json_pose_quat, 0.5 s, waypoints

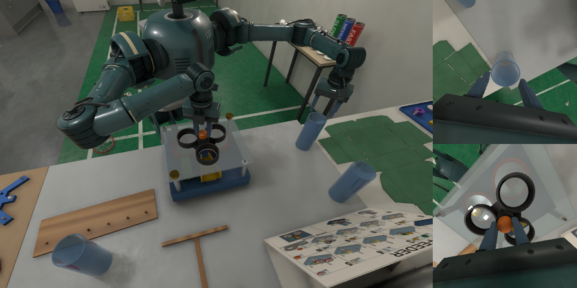R 339 -138 208, 0 -1 -100, 77 63 0, 31. L 537 292 208, 0 0 -100, -94 -34 0, 62. Base. Camera 730 -407 693, -50 42 -76, 64 77 1
{"right": {"position": [0.339, -0.138, 0.208], "rotation": [0.003, 0.429, 0.904, -0.002], "gripper": 0.031}, "left": {"position": [0.537, 0.292, 0.208], "rotation": [0.001, 0.818, -0.575, 0.001], "gripper": 0.062}, "base": [0.000, 0.000, 0.000]}

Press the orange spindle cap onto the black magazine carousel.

{"right": {"position": [0.340, -0.138, 0.198], "rotation": [-0.001, 0.428, 0.904, -0.001], "gripper": 0.000}, "left": {"position": [0.538, 0.292, 0.207], "rotation": [0.001, 0.819, -0.575, 0.000]}}
